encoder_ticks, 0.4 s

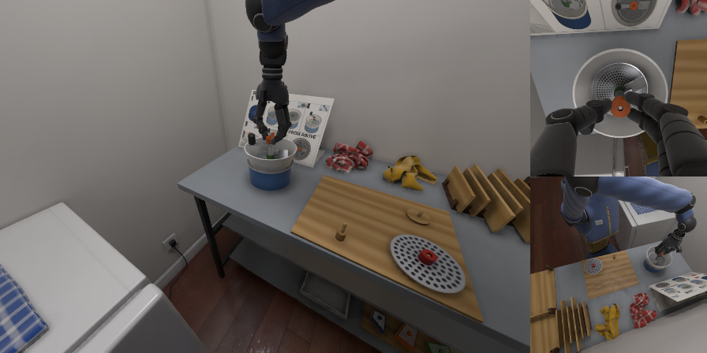R joints 140 1 -121 89 -60 50 -69, 719 157 184, -1 1 -100, -38 -92 0, 21, tips 0 -22 176, 15 19 177, -15 25 178. Torso joints 455. Base. Head 15 35. Camera 142 21 428, 79 21 -58, 26 -97 0
3637,2056,676,3064,1364,2622,1266,21,0,-22,176,15,19,177,-15,25,178,455,0,0,2048,2219,2447

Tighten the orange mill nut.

3594,2075,742,3052,1271,2583,1614,6,0,-1,167,15,6,172,-15,8,172,455,0,0,2048,2219,2447
